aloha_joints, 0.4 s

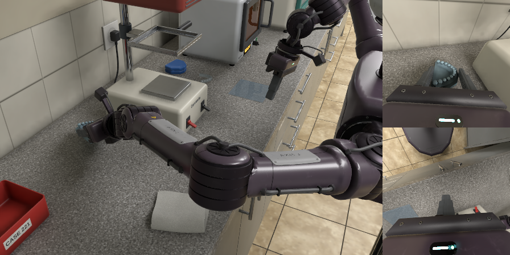R joints 146 45 -99 136 -70 37 -160, 334 -84 123, 18 18 -97, 15 97 21, 0. L joints 106 46 -115 85 -20 -11 -70, 757 195 48, 83 -27 -49, -32 -95 0, 62. Torso joints 605. Camera 144 852 647, 35 -74 -57, -90 -43 2
[1.848, 0.806, -2.009, 1.484, -0.354, -0.187, -1.221, 0.56, 2.541, 0.783, -1.724, 2.370, -1.223, 0.652, -2.798, 0.00, 0.605]

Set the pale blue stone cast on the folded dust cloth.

[1.920, 1.074, -2.030, 1.694, -0.351, -0.060, -1.378, 0.47, 2.541, 0.784, -1.724, 2.371, -1.223, 0.652, -2.799, 0.00, 0.605]
